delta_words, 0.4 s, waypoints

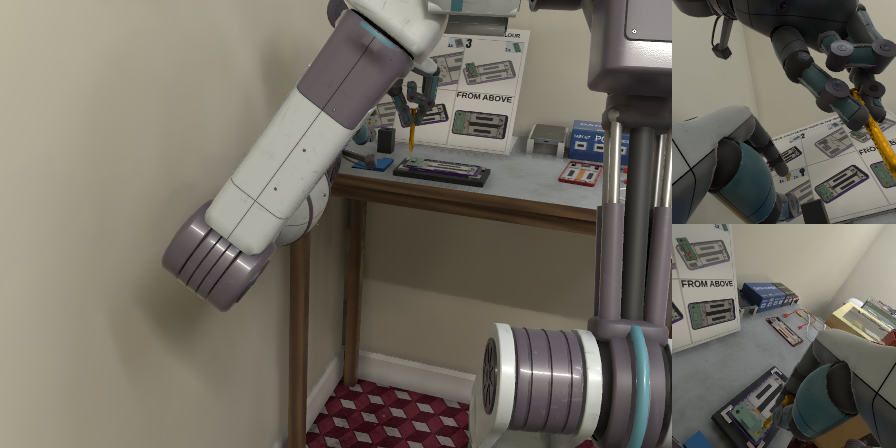R 164 314 1393, 9 99 8, 100 -9 0, 0, tips 22 49 153, 25 67 154, 9 56 79. L 85 351 1495, 44 36 82, 4 91 -42, 12, tips 22 -35 154, 23 -82 155, 9 -54 92. Base. Camera 1254, 1 37 93, 100 -3 0

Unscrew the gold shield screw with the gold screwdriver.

R right 2 down 4 ccw 15t503516494i503483493m500500501 L down 1 tipaway 0 open 1t500500500i500500500m500500500 B500500500
